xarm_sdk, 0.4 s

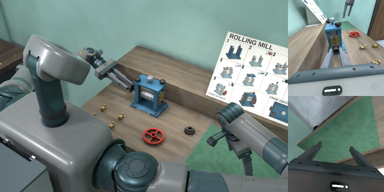R 506 -404 118, 25 -23 -94, 67 74 0, 120. L 689 236 73, 0 -94 -34, -100 0 0, 28. Base. Camera -285 -490 1008, 65 42 -64, 55 -84 1
right.set_servo_cartesian([506.1, -404.4, 118.2, 179.9, 19.9, 137.6])
right.set_gripper_position(798)
left.set_servo_cartesian([688.8, 236.2, 72.9, 179.8, -70.3, -89.9])
left.set_gripper_position(184)
base.move(0.0, 0.0, 0.0)

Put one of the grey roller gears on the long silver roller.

right.set_servo_cartesian([505.9, -404.5, 118.3, 179.9, 19.9, 137.6])
left.set_servo_cartesian([689.1, 232.9, 70.5, 179.3, -70.2, -89.2])
left.set_gripper_position(121)
base.move(-0.1, 0.0, 0.0)
